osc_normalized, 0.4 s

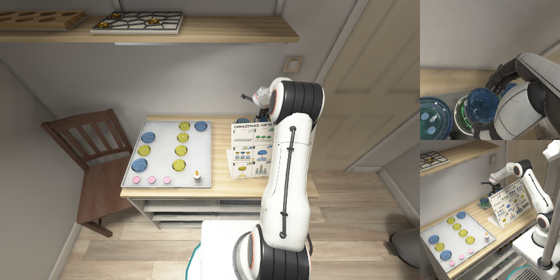R 791 -171 90, 1 -1 -100, 76 -65 2, 74, tips 25 18 176, 33 115 178, 9 113 178, -14 61 79, -31 60 72. Base. Head 0 50. Camera 18 156 828, 64 0 -77, 0 -100 0

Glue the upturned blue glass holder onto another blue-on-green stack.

[-0.004, -0.001, -0.001, -0.006, 0.010, 0.129, 0.13, -0.024, -0.002, 0.001, 0.000, 0.000, 0.000, 0.000, 0.000, 0.000, 0.000, 0.000, 0.000, 0.000, 0.000, 0.000, 0.000, 0.000, 0.000, 0.000, 0.000]
